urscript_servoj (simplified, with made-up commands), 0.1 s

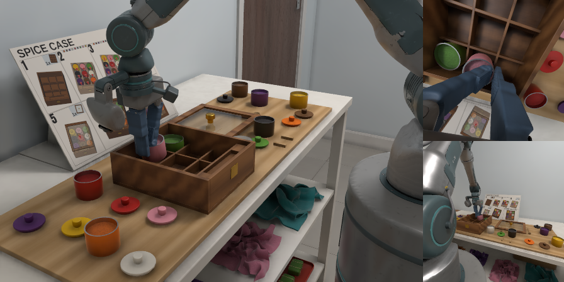R joints -33 35 97 -6 49 24, 517 294 875, 3 -7 -100, -22 97 -7, 5. Torso joints 107. Base. Camera -175 806 1270, 63 -66 -41, -72 -69 0
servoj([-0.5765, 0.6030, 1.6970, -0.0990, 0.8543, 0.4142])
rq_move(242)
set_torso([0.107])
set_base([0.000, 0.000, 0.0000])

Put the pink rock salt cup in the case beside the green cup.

servoj([-0.5558, 0.6059, 1.7193, -0.0445, 0.8099, 0.3589])
rq_move(255)
set_base([0.000, 0.000, -0.0001])
